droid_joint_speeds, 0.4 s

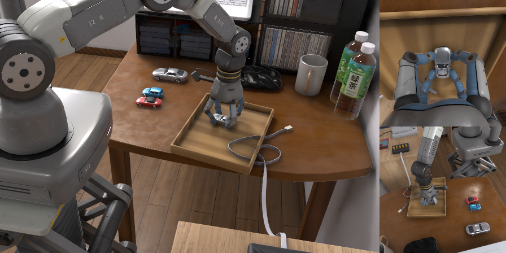R joints -45 65 69 0 45 15, 357 343 740, 0 0 -100, 86 51 0, 42, tips 0 -28 122, 26 0 122, 0 27 122, -28 0 122. Torso joints 180. Camera 389 -525 1366, -11 79 -61, 99 17 4

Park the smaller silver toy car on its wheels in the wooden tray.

[0.00, 0.00, 0.00, 0.00, 0.00, 0.00, 0.63, 0.000, -0.023, 0.005, 0.028, 0.000, 0.006, 0.005, 0.033, 0.010, -0.033, 0.000, 0.008, 0.000]
